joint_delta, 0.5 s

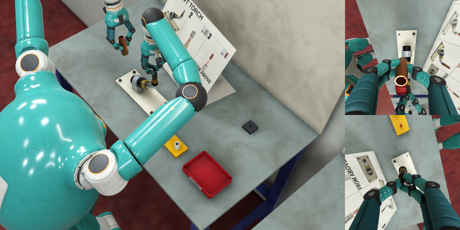R joints 129 28 -69 82 105 -99 -79, 449 85 1019, 0 0 -100, -96 28 0, 0, tips 0 -9 145, 12 9 147, -12 0 144. L joints 131 96 -86 118 -57 84 50, 414 243 1028, 0 -26 -97, 100 0 0, 14, tips 0 17 145, 12 -12 146, -12 -16 146. Torso joints 398. Base. Camera -132 -826 2233, 35 47 -81, 82 -57 2

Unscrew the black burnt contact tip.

R487494536507482473067500t500511495i500488495m500498499 L506501504499503506502487t500469483i500522490m500528486 T497
